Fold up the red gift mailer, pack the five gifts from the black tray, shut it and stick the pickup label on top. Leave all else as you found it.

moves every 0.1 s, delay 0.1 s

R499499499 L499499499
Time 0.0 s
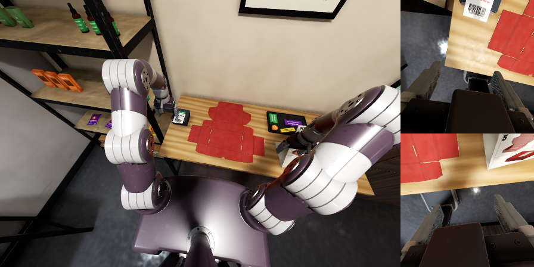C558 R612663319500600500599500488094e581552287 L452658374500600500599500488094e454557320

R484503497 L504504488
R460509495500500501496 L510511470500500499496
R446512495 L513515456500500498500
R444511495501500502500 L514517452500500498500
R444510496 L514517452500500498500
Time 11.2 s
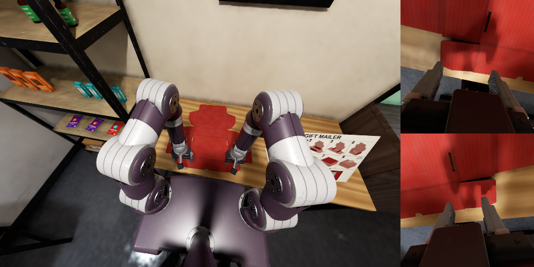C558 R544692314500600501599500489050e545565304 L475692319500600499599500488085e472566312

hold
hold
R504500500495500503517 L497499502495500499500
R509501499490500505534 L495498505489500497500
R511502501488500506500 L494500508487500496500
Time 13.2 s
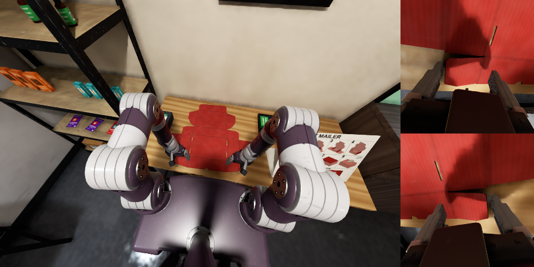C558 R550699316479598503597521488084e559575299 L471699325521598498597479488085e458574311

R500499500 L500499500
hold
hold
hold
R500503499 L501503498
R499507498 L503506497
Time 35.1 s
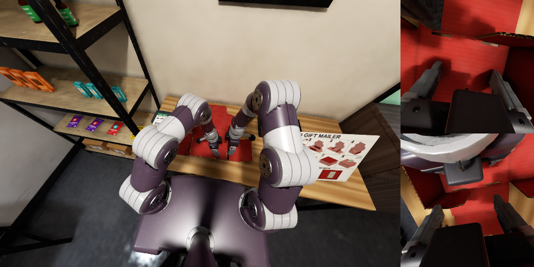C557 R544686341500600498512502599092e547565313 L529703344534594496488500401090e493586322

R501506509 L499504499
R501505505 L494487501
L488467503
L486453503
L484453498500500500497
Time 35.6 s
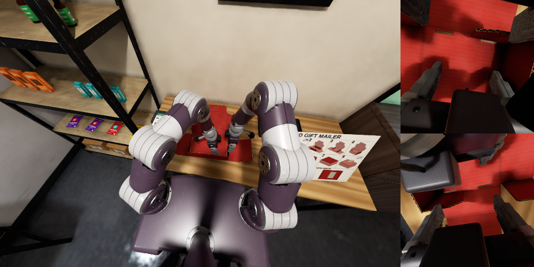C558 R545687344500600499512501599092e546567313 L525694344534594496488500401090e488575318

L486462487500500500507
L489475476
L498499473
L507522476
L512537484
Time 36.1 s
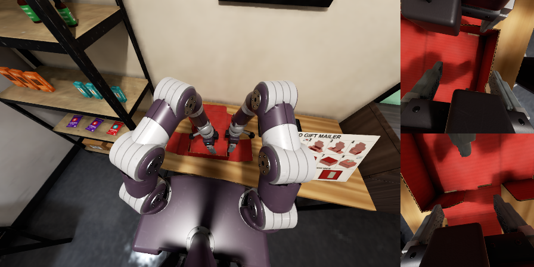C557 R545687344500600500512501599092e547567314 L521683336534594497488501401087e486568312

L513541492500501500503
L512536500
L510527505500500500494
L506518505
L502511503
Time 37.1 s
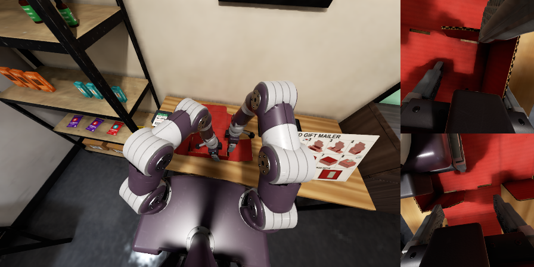C557 R545687345500600500512500599092e547567315 L528703335534594497487502401083e492585315

R505472528
R508475546 L500506500
R510491554
R509513549
R506528536
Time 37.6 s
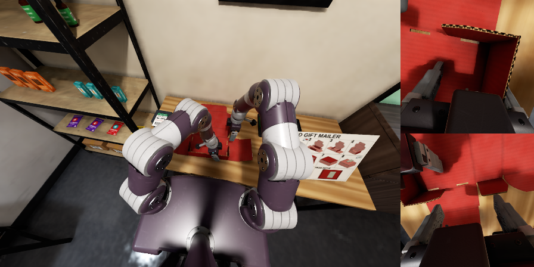C557 R548679364500600500512500599092e549572320 L528703335534594498488502401084e492585315

R503521519
R500507505
hold
hold
R499512505
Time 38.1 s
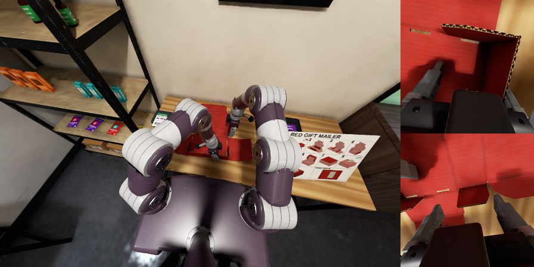C557 R549686371500600500512500599092e550578324 L528703335534594498488503401084e492585315

R498522509500499500500
R499520506
R500513500
R500507495
R499502493
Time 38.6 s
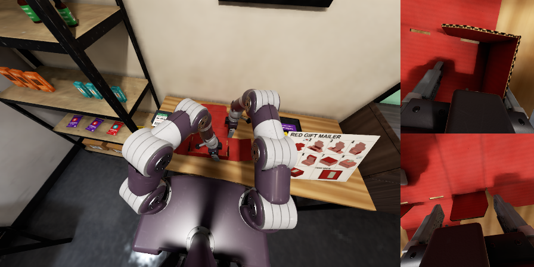C557 R549694373500600500511500599092e549584327 L528703335534594498488503401084e492585315

R499496492
R498492492
R498490490
R498489488
R498489483
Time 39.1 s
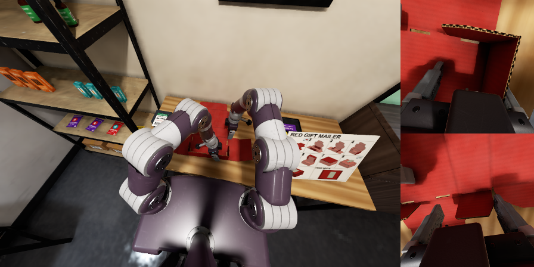C557 R548692369500600501511499599093e549580325 L528703335534594498488503401084e492585315

R498490479
R497493476
R497496475
R497499474
R497501473
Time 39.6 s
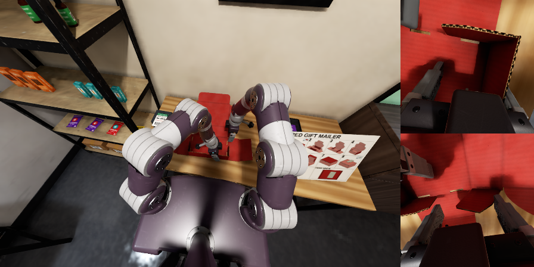C557 R547686360500600503512497599093e548570318 L528703335534594498488503401084e492585315

R497504475
R498506477
R498508480
R497509482
R497510485
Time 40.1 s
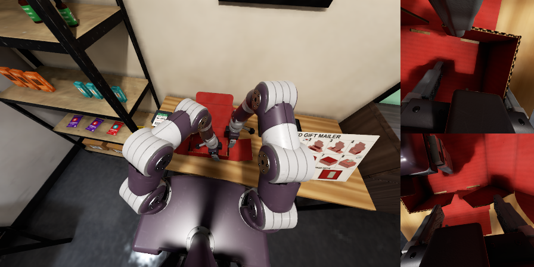C557 R545685351500600504512496599092e547567315 L528703336534594498488503401084e492585315

R498510489
R500509493
R500510494
hold
L500506499497500500500
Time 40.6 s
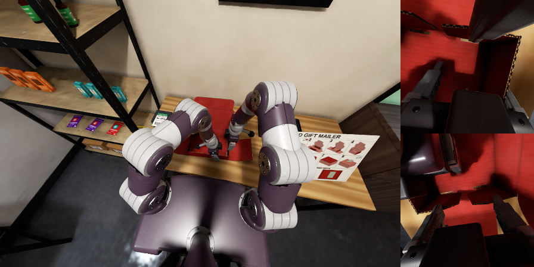C557 R545686347500600503512497599091e547567314 L528703336534594499488503401084e492585315

hold
hold
R500511495497500500495 L500500500497500500504
R500511495497500500489 L499491500
R500511497 L493473501498499500500
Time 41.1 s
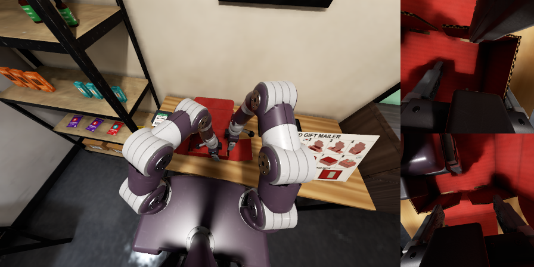C557 R544687346500600502512498599078e546567315 L528702335534594498488502401088e492584315

R500509498499500500496 L485458499
L479453500
R500509497 L475456503498499501490
L466468505496491504500
L457480507494481507487
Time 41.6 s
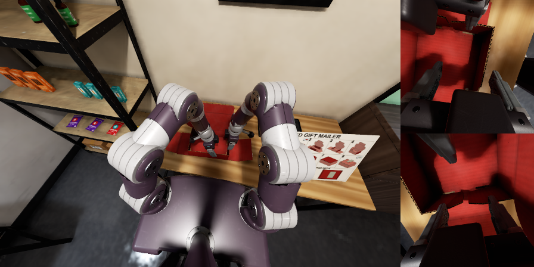C557 R544687346500600502512498599074e546567315 L518681336534594497491500400078e481564311

L450491508493474509500
L447497508492471510487
L446499507491470511500
L445499506491469512486
L445500506491469512500
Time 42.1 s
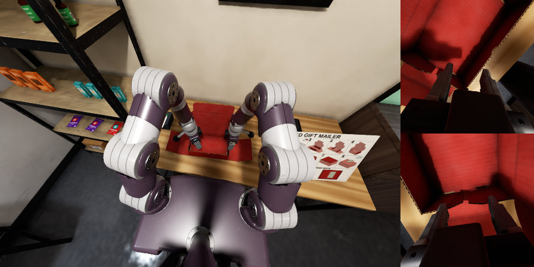C557 R545687346500600502512498599074e547567315 L493677340521598497536489407052e472558314

L446500506492469512487
L446499507492469512500
L446498507491469512486
L446498506491469512500
L448501506492470512489
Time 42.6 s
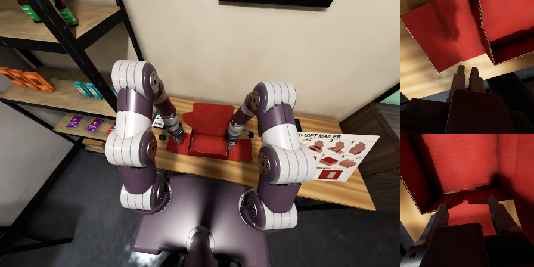C557 R545687346500600502512498599074e547567315 L461676344505599487586489450011e456558320

L450510506490472512500
L457522505488477511500
L473536502486486509500
L489543499487494506500
L498530498492499503500
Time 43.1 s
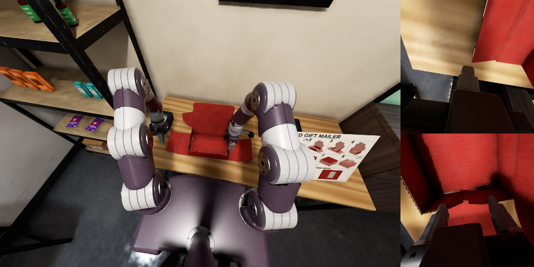C558 R545687346500600501512499599074e547567314 L441688345497594465599499488000e447576334

hold
L501501499
hold
hold
hold
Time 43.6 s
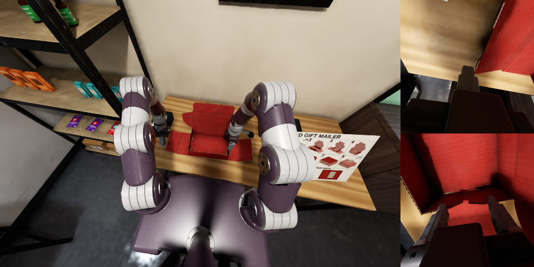C557 R545687346500600501512499599073e547567315 L440693345496592461599500488000e447579336

L501499500
hold
L501499500
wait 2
L500510499
L500519498
L503517498
L506509498
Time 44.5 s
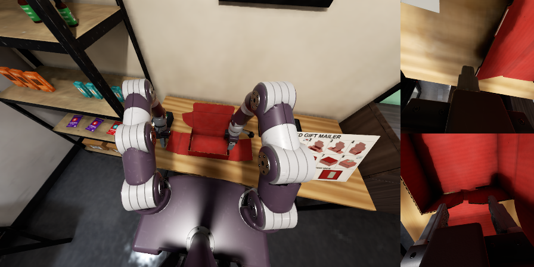C558 R545687346500600501512499599074e547567314 L441699345496592461599500488000e448584337

L510497499
L511486499500500500521
L510475500
L511469499500500500536
L513465499
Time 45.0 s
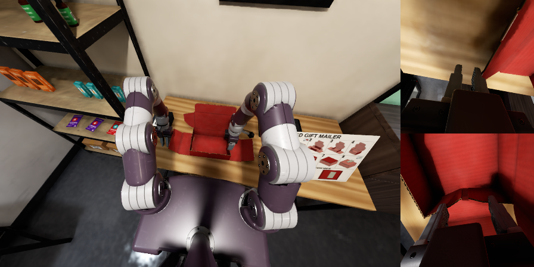C557 R545687346500600501512499599074e547568315 L445691344495592462599500488049e451576334

L517465499500499500530
L519469498
L519474497500500500516
L521480497
L523486497
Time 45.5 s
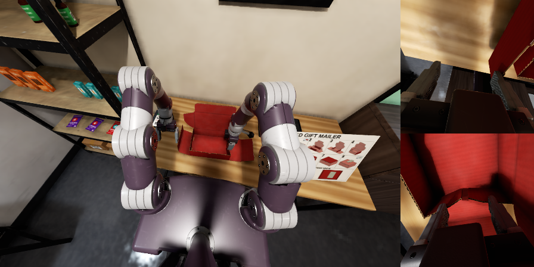C557 R545687346500600501512499599074e547568315 L454676343495592462599501488094e458565327

L526490497
L528494496
L529497496
L529500496
L527503496
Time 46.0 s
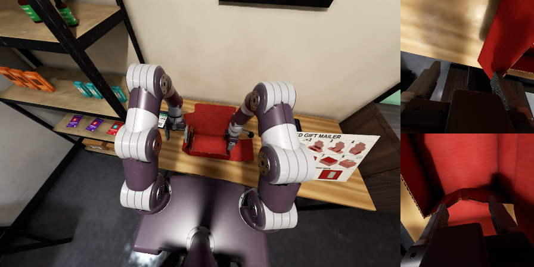C557 R544687346500600501512499599074e547568315 L467673342495592462599501488094e464563325

L524504495
L515502496
hold
hold
hold
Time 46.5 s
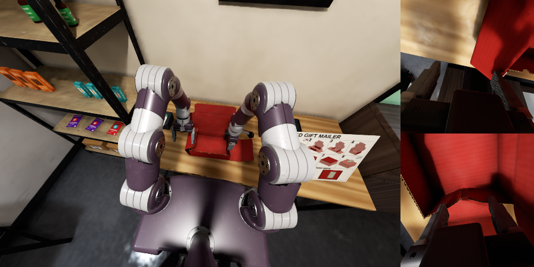C557 R544687346500600501512499599074e547567315 L475674340495592462599500488094e470563325

L503505501
L507511502499501500500
L510514502500501500500
L511516501501500500492
R502507498 L510517500
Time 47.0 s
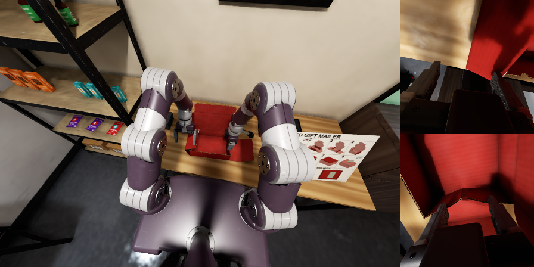C557 R544687346500600501512499599074e547567315 L478678341495592461599500487093e472567327

R502506498 L508517499500500500483
L508518499
R501506498 L509518499500500500479
R501506498499500500500 L508517499
L505522498500499501482
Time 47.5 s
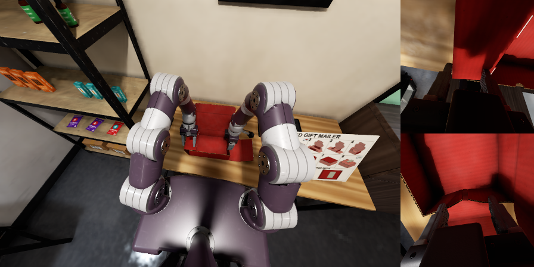C557 R544687347500600501512499599074e546568315 L482685342496592461599499487054e475573331

R500501502500500500500 L500501502500500500500
R501501502 L501501502
L502502501500500501511
L501501499
hold
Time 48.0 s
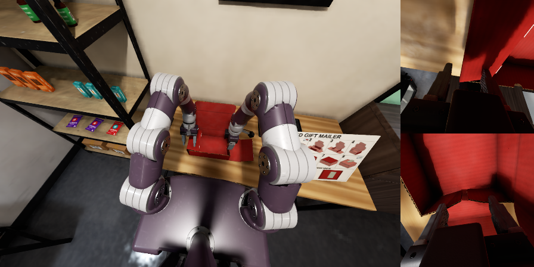C558 R544687346500600502512498599075e546567314 L483685341496592461599498486054e475573330

hold
hold
hold
R500505499 L505500497500499501500
R500507499 L509500495500499502500
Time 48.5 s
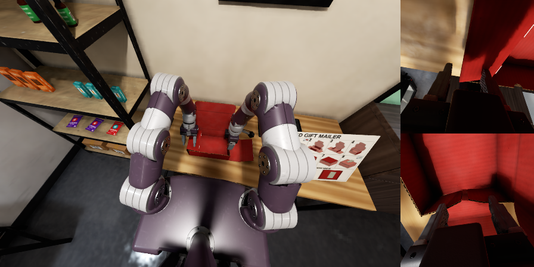C558 R544687346500600502512498599074e547567314 L483685341496592461599499487054e476573330

R500508499 L510504495
L509508497500500501503
L506509499500500500503
L503509500500500500490
L500509500
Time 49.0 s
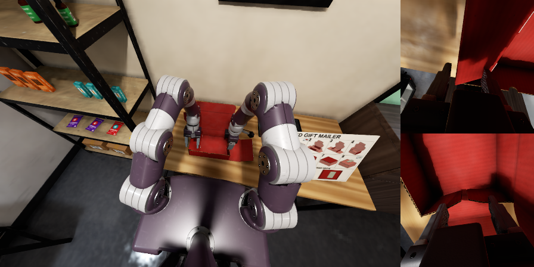C557 R544687347500600502512498599074e546567315 L487689340495592461599500487047e479576331

L498510501500500500489
L496511501
L496512501500500500496
L495513500
L496514500
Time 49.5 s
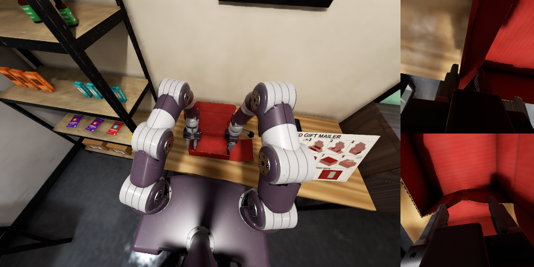C557 R544687347500600502512498599074e547567315 L486694341495592461599500488033e479579332

L497513500501500500497
L497512499501500501483
L496508500
L496506500500500501490
L497505500500500501491
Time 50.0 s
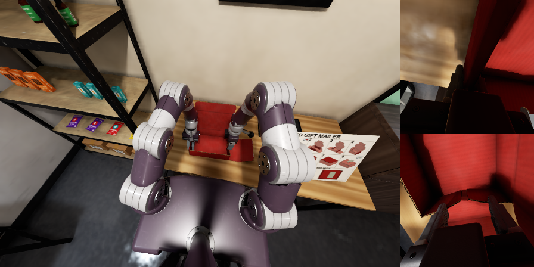C557 R545687347500600503512498599074e547567315 L484698341495592462599500487016e478583334

L497505500499500501495
L497508499498500501500
L497512499496500501500
L497515499495500502500
L497516500495500501500
